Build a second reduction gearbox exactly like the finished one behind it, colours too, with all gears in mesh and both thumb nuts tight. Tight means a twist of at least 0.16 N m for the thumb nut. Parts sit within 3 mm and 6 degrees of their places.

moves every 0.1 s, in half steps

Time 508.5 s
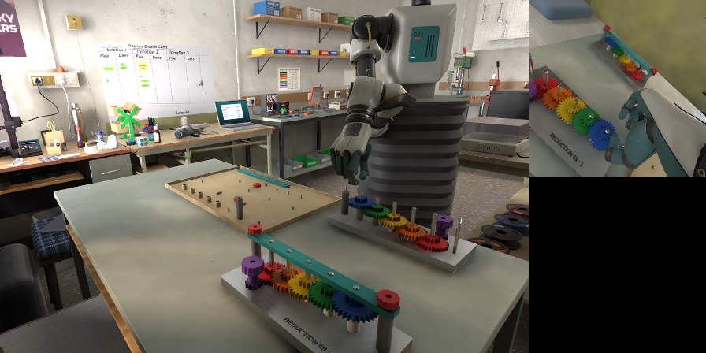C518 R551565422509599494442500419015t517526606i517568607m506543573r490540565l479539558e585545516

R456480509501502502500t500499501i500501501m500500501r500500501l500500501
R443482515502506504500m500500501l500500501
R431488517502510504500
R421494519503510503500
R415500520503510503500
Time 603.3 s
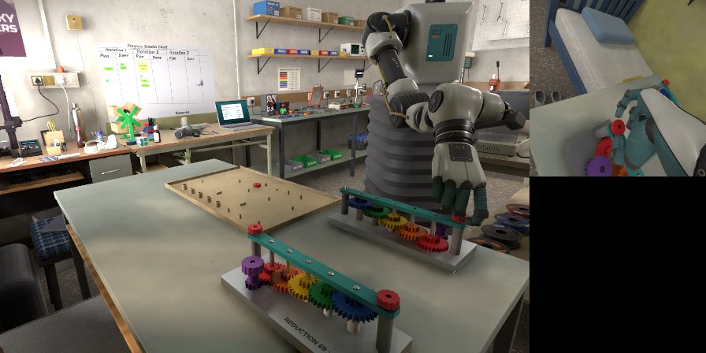C518 R586570382499600500472500404014t509527606i526567608m506545571r490542562l479540556e604531484

Rt491504500i507495500
Rt498506500i501494499
Rt504508499i497493498
Rt506508499i496492498
Rt506505499i497495499
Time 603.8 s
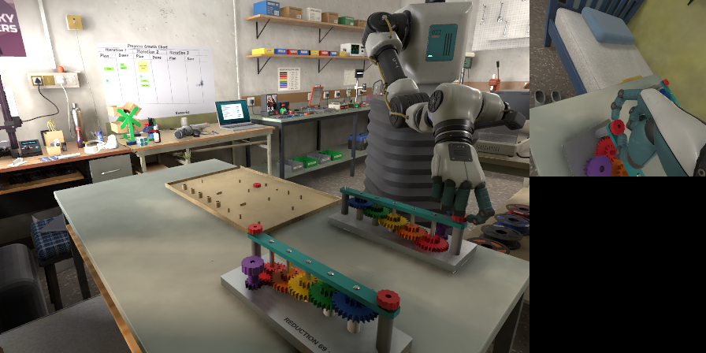C518 R586570382498600500472500404004t505533607i529560608m506545571r490542562l479540556e604531484

Rt506504499i496496499
Rt507503498i495497498
Rt507503498i494497498
Rt508503497i494497497
Rt508503497i494496497
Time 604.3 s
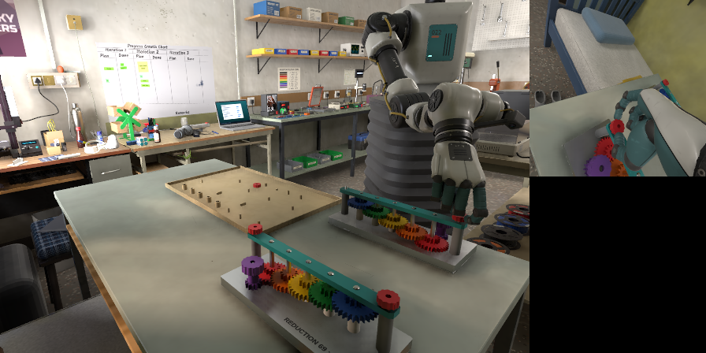C518 R586569383499600500472500404008t512532608i523564609m506545571r490542562l479540556e604531484

Rt508503497i494495497
Rt507504497
hold
Rt502498499i499501499
Rt502497499i500504499
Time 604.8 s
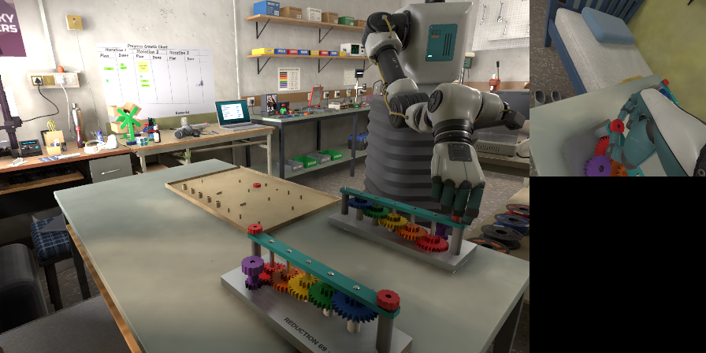C518 R585570382499600500472500404011t518529607i517565608m506545571r490542562l479540556e604531484

Rt500497500
Rt495498500i504502500
Rt489500500i510499500
Rt486502500i513496500
Rt489504500i509495500
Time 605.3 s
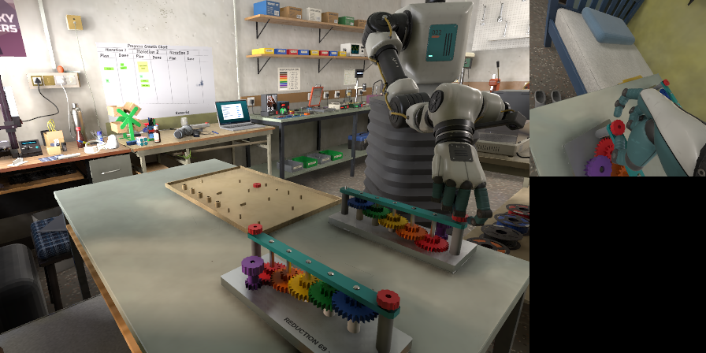C518 R586570382499600500472500404012t507528606i529566608m506545571r490542562l479540556e604531484

Rt496505500i503494500
Rt502507499i498493499
Rt505508499i496492498
Rt505505499i496495498
Rt505504499
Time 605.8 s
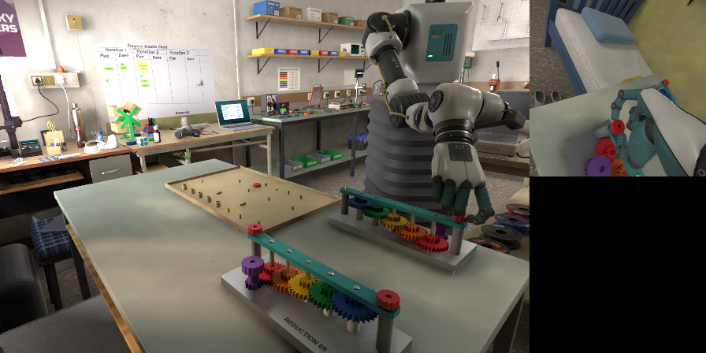C518 R586570382499600500472500404004t506533607i529560608m506545571r490542562l479540556e604531484

Rt506503498i496496498
Rt507503498i495497498
Rt508503498i494497498
Rt508503497i493496497
Rt508503497i494495497
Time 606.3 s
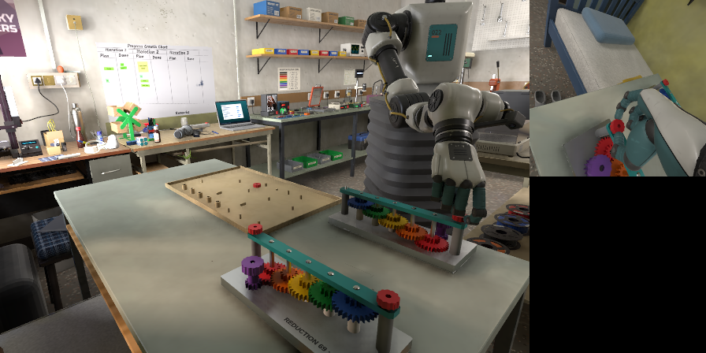C518 R586569383498600500472500404008t513532607i522565609m506545571r490542562l479540556e604531484

Rt507503497i495494497
Rt506504497
Rt503498499i499499499
Rt502497500i500503500
Rt501496500i500504500
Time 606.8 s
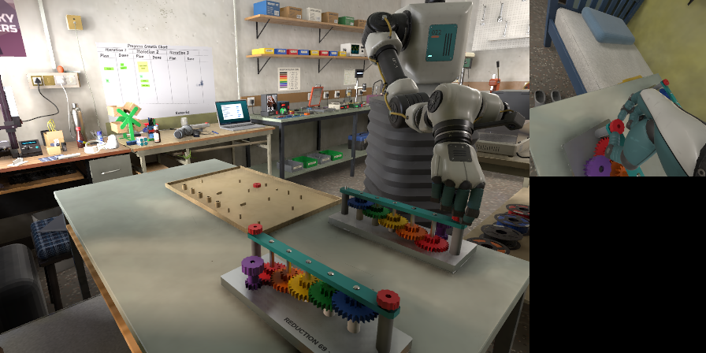C518 R585570382499600500472500404013t519528607i518566609m506545571r490542562l479540556e604531484

Rt497498500i502503500
Rt491500500i507500499
Rt487502500i512497499
Rt487503500i511495500
R501498502t493504500i506495500
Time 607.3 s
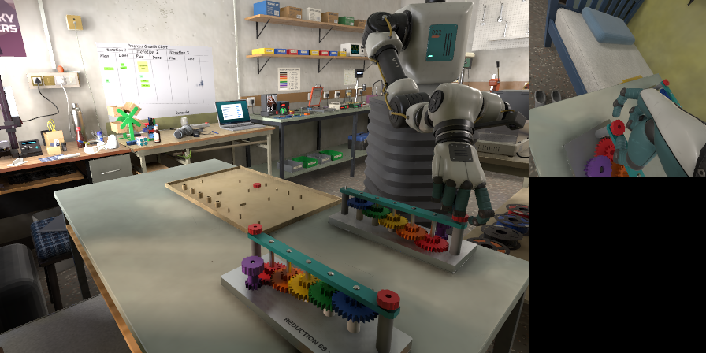C518 R586570382499600500472500404011t505529607i530565608m506545571r490542562l479540556e604531484

Rt500506499i500493499
Rt504508499i496492498
Rt506506499
Ri496496498
Rt506504498
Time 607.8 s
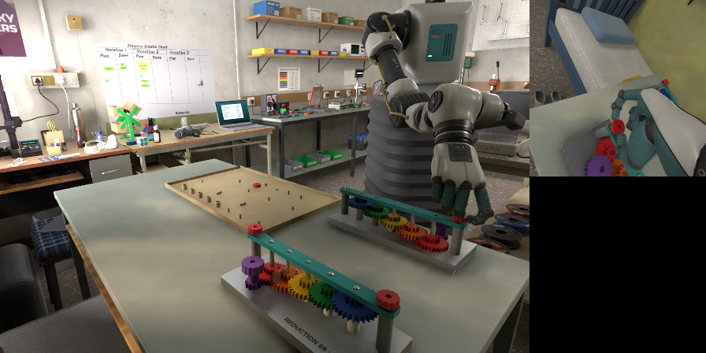C518 R586570382499600500472500404005t506533607i528560608m506545571r490542562l479540556e604531484

Rt506503498i495497498
Rt508503498i495497498
Rt509503498i494497498
Rt509503497i494496497
Rt508503497i494495497
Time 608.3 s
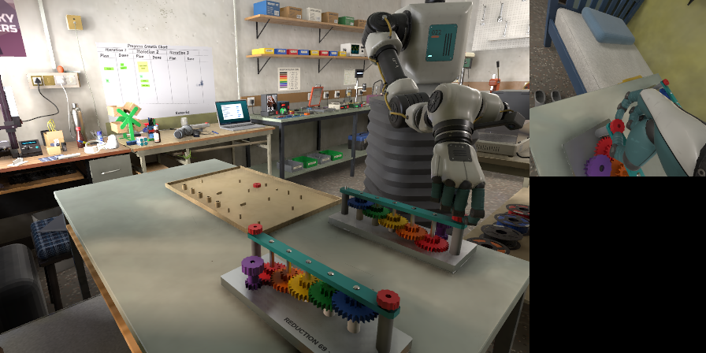C518 R586570383498600500472500404009t514531607i521565609m506545571r490542562l479540556e604531484

Rt506504497
Rt504498499i498499499
Rt502498499i499502500
Rt502497499i500504500
Rt499498500
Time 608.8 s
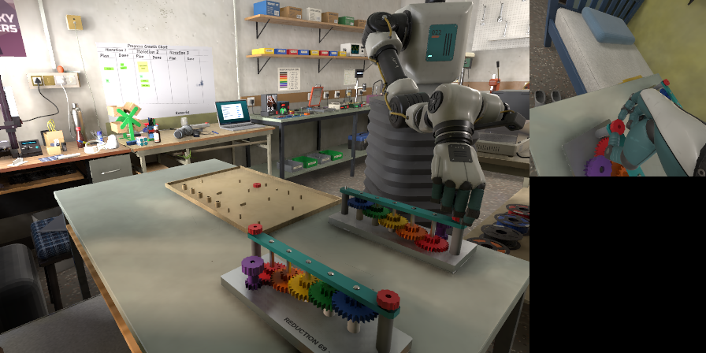C518 R586570382499600500472500404014t519527606i517567608m506545571r490542562l479540556e604531484

Rt494499500i506501500
Rt488501500i511498500
Rt486503500i513495500
Rt490504500
Rt497505500i502494499
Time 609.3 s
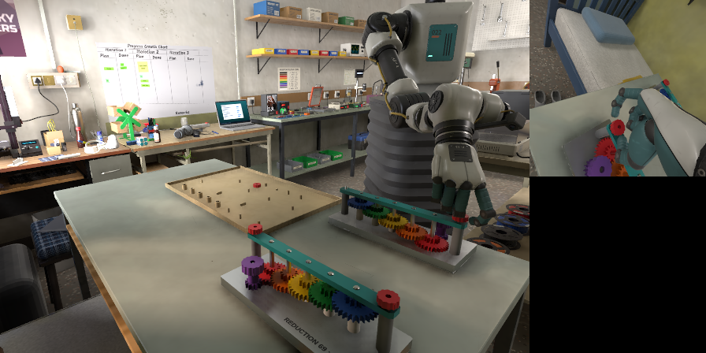C518 R586570382499600500472500404010t504530607i531564608m506545571r490542562l479540556e604531484

Rt503507499i497493498
Rt505508499i495492498
Rt506505499
Ri496496498
Rt507503498i496497498
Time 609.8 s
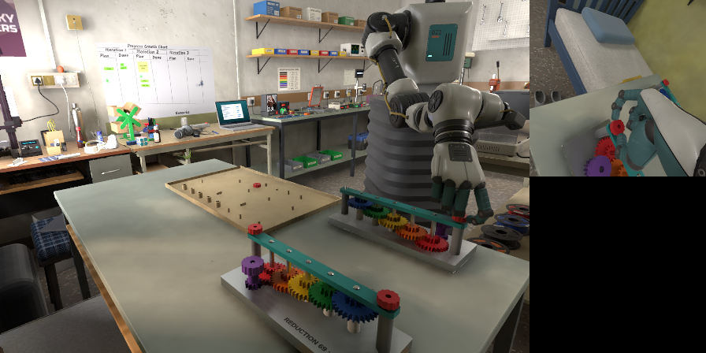C518 R586570382499600500472500404005t506532607i528560608m506545571r490542562l479540556e604531484

Rt507503498i494497498
Rt508503497i494497497
Rt509503497i494496497
Rt508503497i494495497
Rt507504497
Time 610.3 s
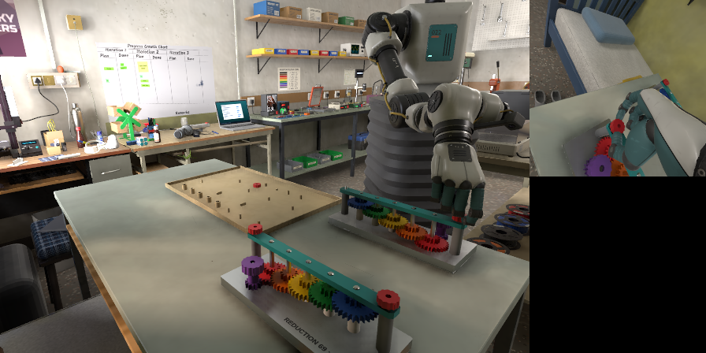C518 R586570383499600500472500404009t516531607i519565609m506545571r490542562l479540556e604531484

Rt505504497
Rt502498499i499500499
Rt502497499i499504499
Rt501497500
Rt497498500i503503500
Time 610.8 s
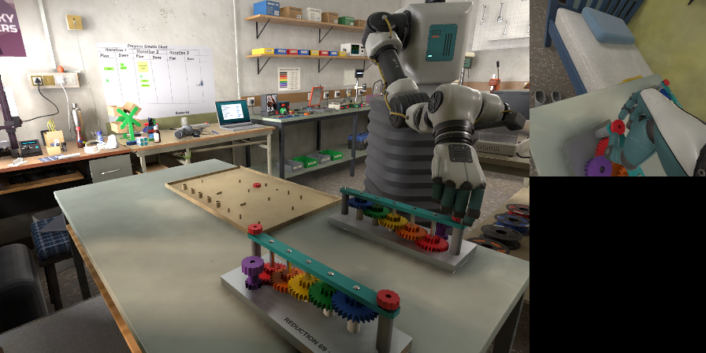C518 R586570382499600500472500404015t519527607i517568608m506545571r490542562l479540556e604531484

Rt490500500i509500500
Rt486502500i513496500
Rt488504500i511495500
Rt494505500i504494500
Rt501507499i499493499
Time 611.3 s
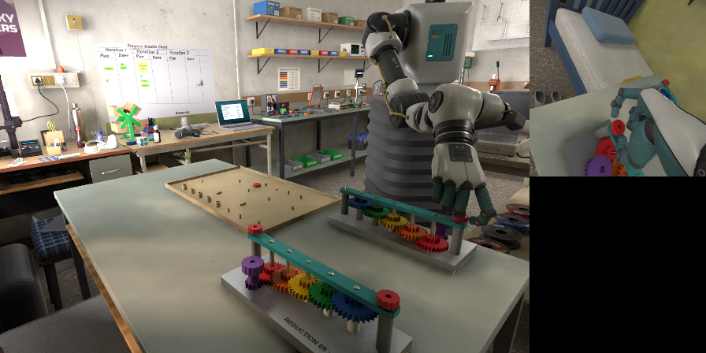C518 R586570382499600500472500404008t504531607i531562608m506545571r490542562l479540556e604531484

Rt505508498i496492498
Rt506506499i496494498
Rt505504499
Rt506504498i496497498
Rt507503498i495497498
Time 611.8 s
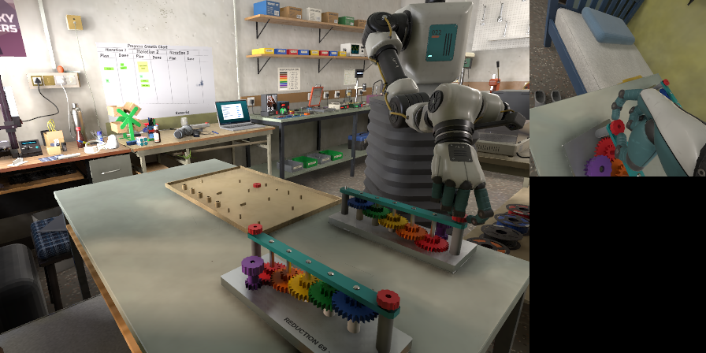C518 R586570382498600500472500404005t507533607i528561608m506545571r490542562l479540556e604531484

Rt508503498i494497498
Rt508502498i493496498
Rt508503497i493495497
Rt508503497
Rt507504497
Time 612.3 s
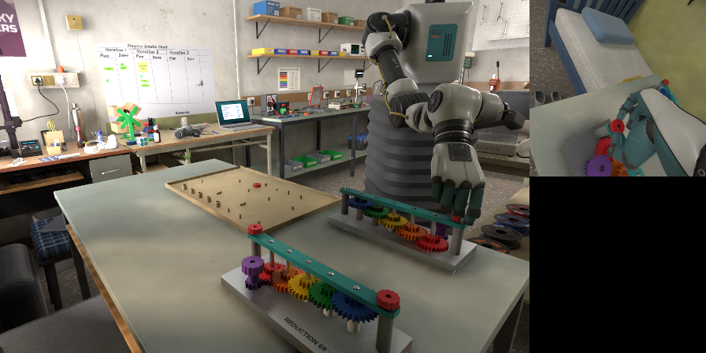C518 R585570383498600500472500404009t517530607i518565609m506545571r490542562l479540556e604531484

Rt503498499i499499499
Rt502498499i499502499
Rt501497500i499504500
Rt498498500i501504500
Rt493499500i507501500
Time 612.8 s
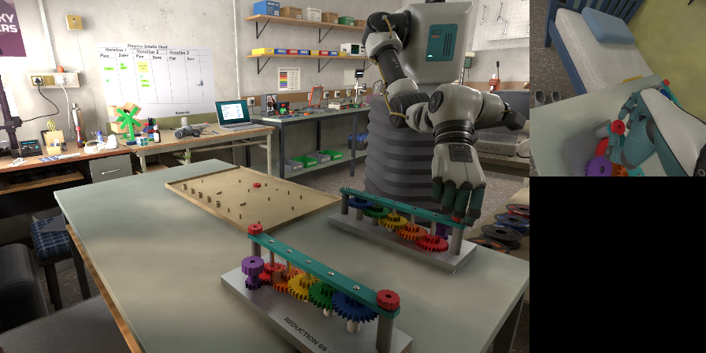C518 R586570382499600500472500404015t518527607i518568608m506545571r490542562l479540556e604531484

Rt487501500i511498500
Rt486503500i512495500
Rt492504500i507495500
Rt499506499i501494499
Rt504508499i496492498
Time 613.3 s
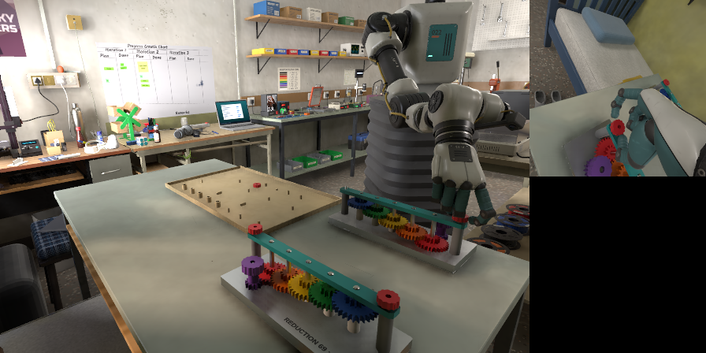C518 R586570382499600500472500404007t505532606i530561608m506545571r490542562l479540556e604531484

Rt505508499i495492498
Rt505505499i497495498
Rt505504498i496496498
Rt507503498i496497498
Rt508503498i495497498
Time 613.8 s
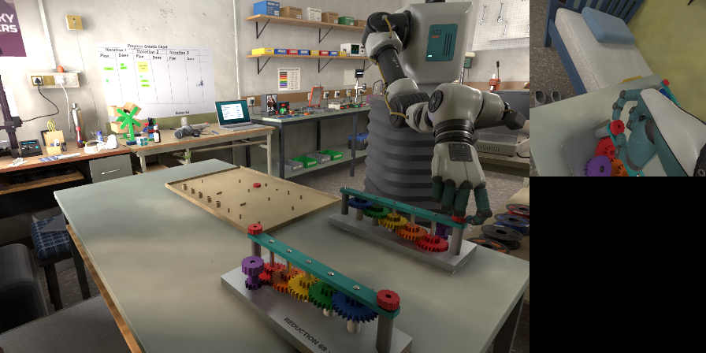C518 R586570382498600500472500404006t508533607i527562609m506545571r490542562l479540556e604531484

Rt509503497i494497497
Rt509503497i494496497
Rt508503497i494495497
Rt507503497
hold
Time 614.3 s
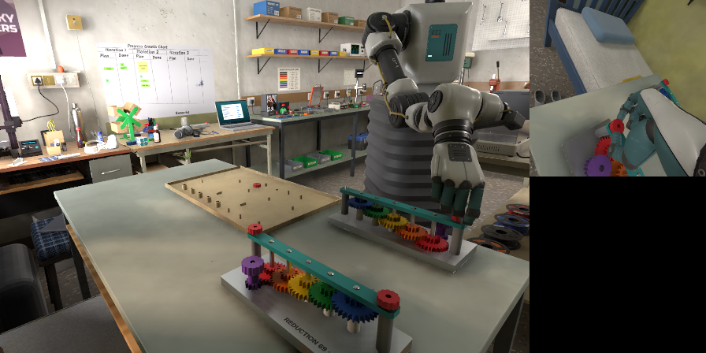C518 R585570383498600500472500404010t517530607i518565609m506545571r490542562l479540556e604531484

Rt503498499i499501499
Rt502497499i499504499
Rt500497500
Rt495498500i504502500
Rt489500500i510499500
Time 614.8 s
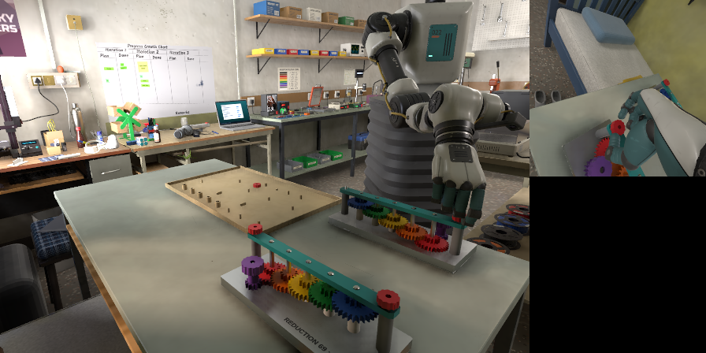C518 R586570382499600500472500404015t516527607i520568608m506545571r490542562l479540556e604531484

Rt486502500i513496500
Rt489504500i509495500
Rt496505500i503494500
Rt502507499i498493499
Rt505508499i496492498
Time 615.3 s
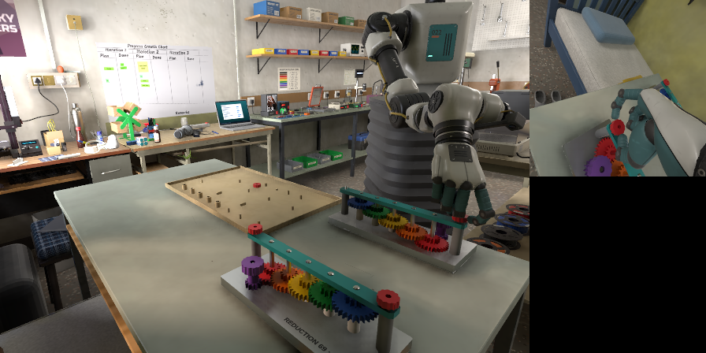C518 R586570382498600500472500404005t505532606i529560607m506545571r490542562l479540556e604531484

Rt505506499
Rt505504499i496496498
Rt506503498
Rt508503498i495497498
Rt508503498i494497498
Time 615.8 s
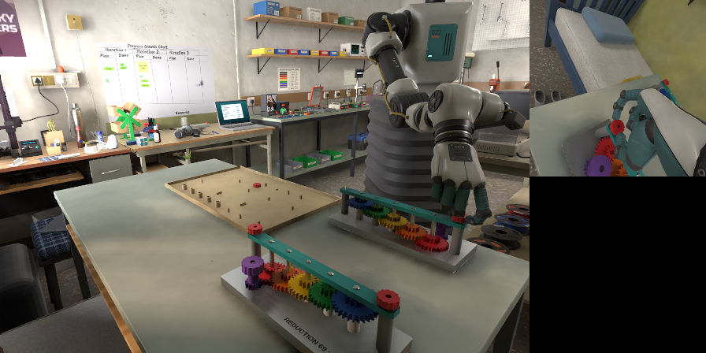C518 R586570383498600500472500404006t509532607i526562609m506545571r490542562l479540556e604531484

Rt509503497i493496497
Rt509503497i494495497
Rt508504497i496494497
hold
Rt503498499i499500499
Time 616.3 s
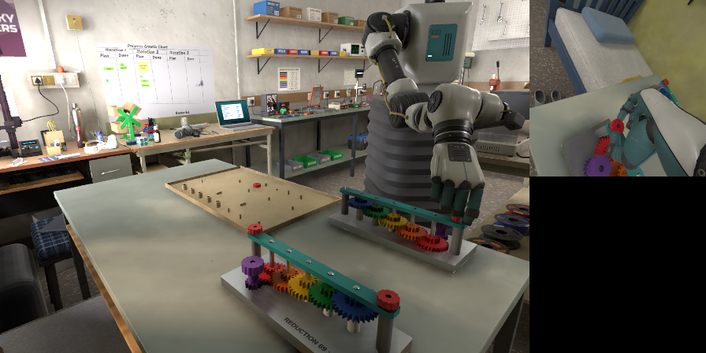C518 R585570383498600500472500404010t518530607i518564609m506545571r490542562l479540556e604531484

Rt502497499i499503499
Rt501497499i499504499
Rt497498500i502503500
Rt491500500i507501500
Rt487502500i512497500
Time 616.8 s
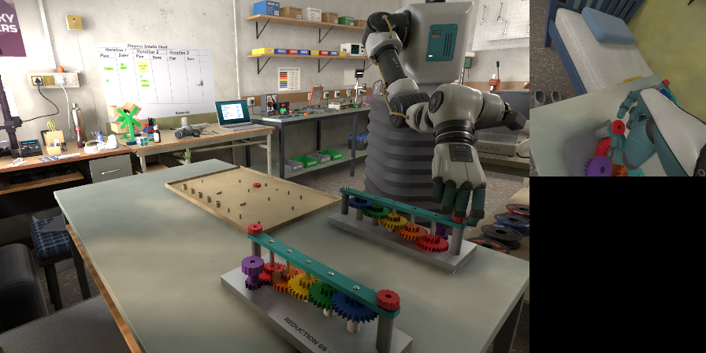C518 R586570382499600500472500404015t513527606i522568608m506545571r490542562l479540556e604531484

Rt487503500i511495500
Rt493504500i506494500
Rt500506500i500493499
Rt504508499i496492498
Rt506506499
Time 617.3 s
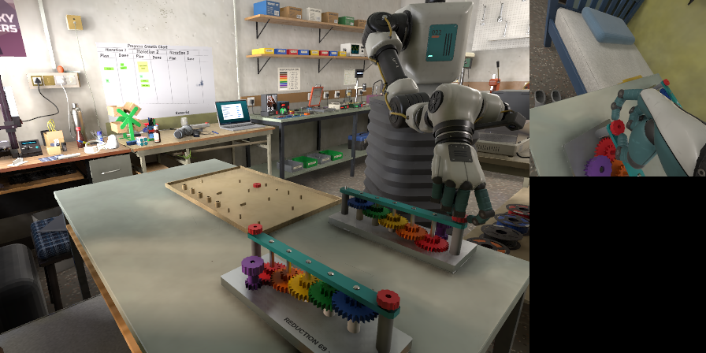C518 R586570382499600500472500404004t505533607i529560608m506545571r490542562l479540556e604531484

Ri497496499
hold
Rt505504499i497496498
Ri496496498
Rt505503498
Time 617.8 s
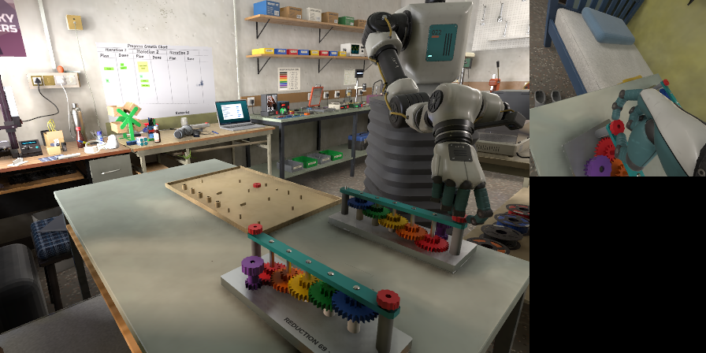C518 R586570382498600500472500404005t507533607i528561609m506545571r490542562l479540556e604531484

Rt505503498i496496497
Rt506503498
hold
Rt501499499i499500499
Rt499497499i500502499
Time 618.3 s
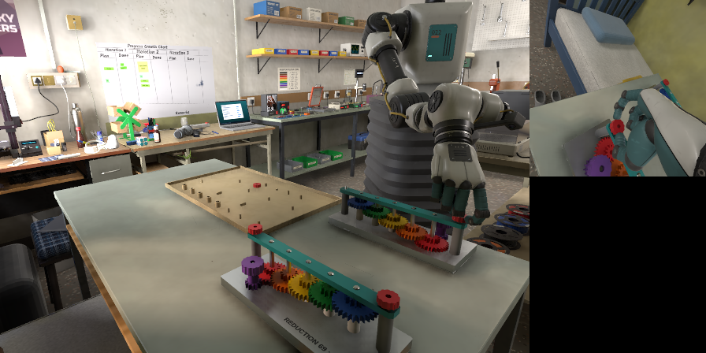C518 R586570383498600500472500404008t509531607i526563608m506545571r490542562l479540556e604531484

Rt498496499i501504499
Ri502503500
Rt497499500i503501500
Rt496501500i504498500
Rt496502500i504498500
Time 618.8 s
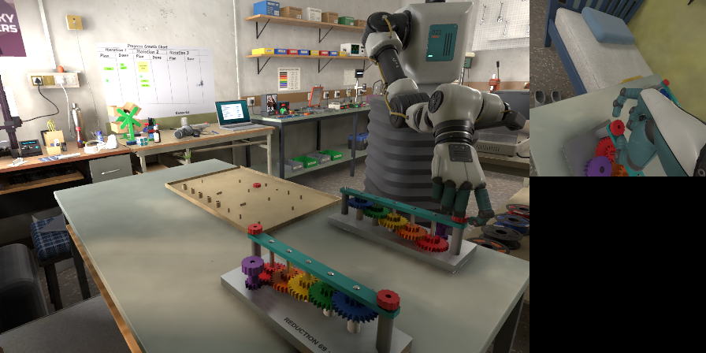C518 R586570382499600500472500404011t505529606i530565608m506545571r490542562l479540556e604531484

Rt498503500i502497500
Rt501504500i499496500
Rt504507500i496493499
Rt505508499i495493498
Rt505505499
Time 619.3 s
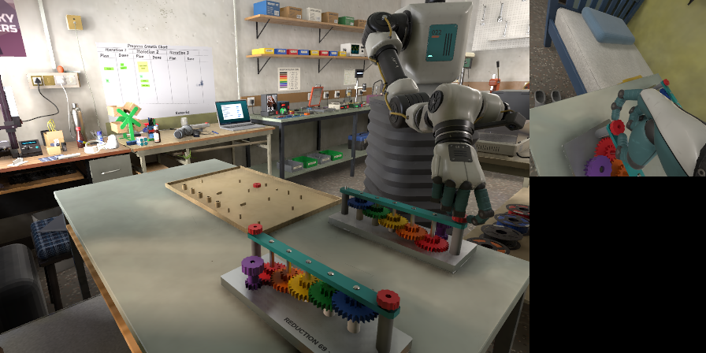C518 R586570382499600500472500404004t505533607i529560608m506545571r490542562l479540556e604531484

hold
hold
hold
hold
Rt505504498i497496498
hold
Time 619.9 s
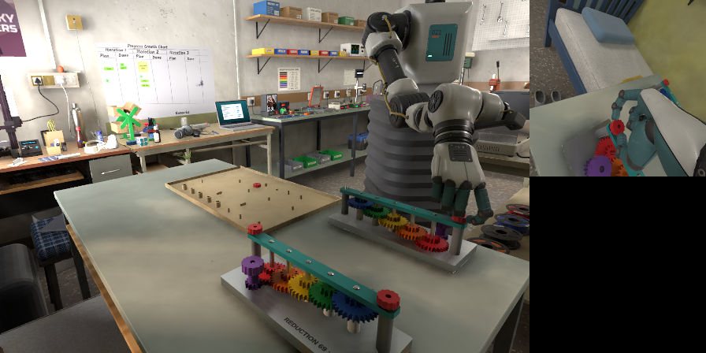C518 R586570382498600500472500404004t506533607i528560608m506545571r490542562l479540556e604531484

hold
hold
Rt502504498i498496498
Rt500500499i501500499
Rt498497499i503503499
Rt499496500i502504500
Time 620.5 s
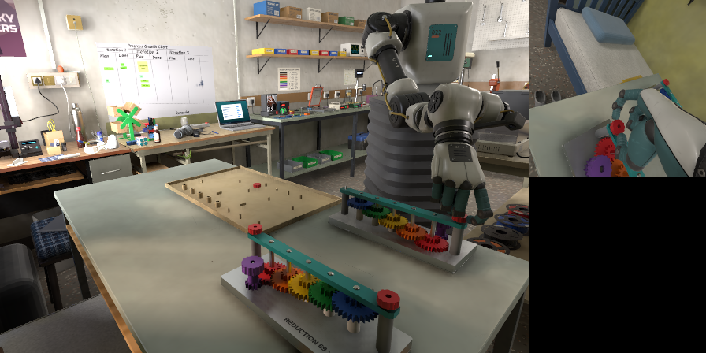C518 R586570382499600500472500404006t506532607i529562608m506545571r490542562l479540556e604531484

Rt502496500i498505500
Rt508496500i493505500
Rt511497500i490504500
Rt499500500i501500500
Rt499500500i499500500m500500501r500500501
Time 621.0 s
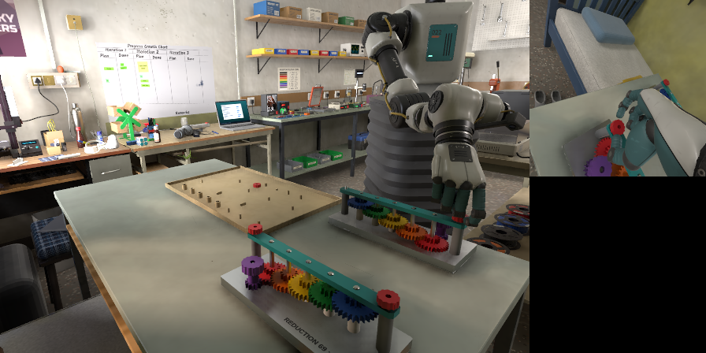C518 R586570382499600500472500404015t514526607i522568608m506545571r490542562l479540556e604531484

Rt503498500i496501500m500499504r500498503l500500502
Ri492502500r500498504
Rr500499503
R502498504l500499501
R502500504
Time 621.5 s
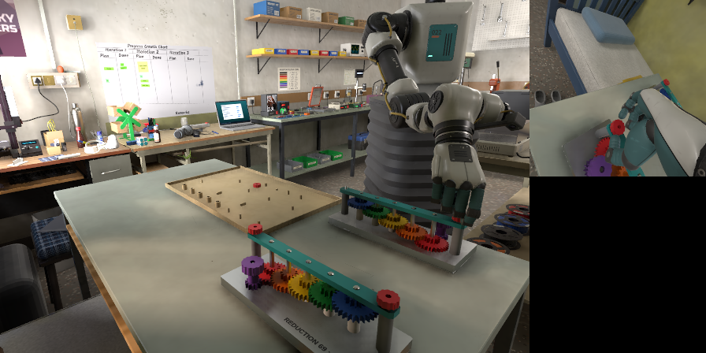C518 R586570382499600500472500404017t517525607i517569608m506544574r490540566l479540558e604531484

Rl500499501
hold
hold
Rt501505500i501495500
hold
Ri501495500
